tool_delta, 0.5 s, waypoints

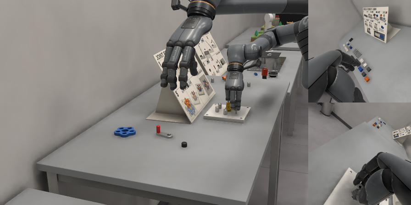R 312 502 1486, 1 100 -5, -34 -4 -94, 7, tips 16 33 123, 24 56 124, 6 56 124, -14 43 56. L 56 219 871, 0 100 0, 53 0 85, 96, tips 17 13 122, 29 -106 123, 6 -107 125, -18 -107 121. Camera 1373, -1 31 95, 100 3 0

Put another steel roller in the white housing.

R500500508501499500493t502512496i499493497m500494497r500500500 L499500501500500501500
